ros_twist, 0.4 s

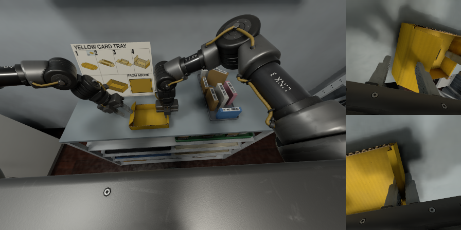R 467 8 17, 0 0 -100, 2 -100 0, 9. L 460 225 76, 1 -42 -91, 2 -91 42, 47. Base. Head -3 58. Camera 116 -3 584, 53 -3 -85, -5 -100 0

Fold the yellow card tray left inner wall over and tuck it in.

right_twist: {linear: {x: 0.000, y: 0.000, z: 0.000}, angular: {x: 0.00, y: 0.00, z: 0.00}}
right_gripper: {position: 0.000}
left_twist: {linear: {x: -0.001, y: -0.017, z: -0.011}, angular: {x: 0.00, y: 0.00, z: 0.00}}
left_gripper: {position: 0.048}
cmd_vel: {linear: {x: 0.000, y: 0.000}, angular: {z: 0.000}}
head: {pan: 0.00, tilt: 0.00}
